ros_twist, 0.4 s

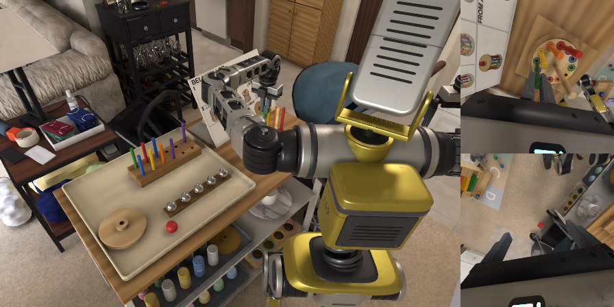R 298 -358 294, 0 0 -100, 0 100 0, 110. L 548 173 167, 0 0 -100, -54 -84 0, 11. Base. Camera -483 281 858, 74 2 -67, 3 -100 0

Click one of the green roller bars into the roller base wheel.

right_twist: {linear: {x: 0.000, y: 0.000, z: 0.000}, angular: {x: 0.00, y: 0.00, z: 0.00}}
right_gripper: {position: 0.110}
left_twist: {linear: {x: 0.002, y: 0.000, z: -0.020}, angular: {x: 0.00, y: 0.00, z: 0.00}}
left_gripper: {position: 0.000}
cmd_vel: {linear: {x: 0.000, y: 0.000}, angular: {z: 0.000}}
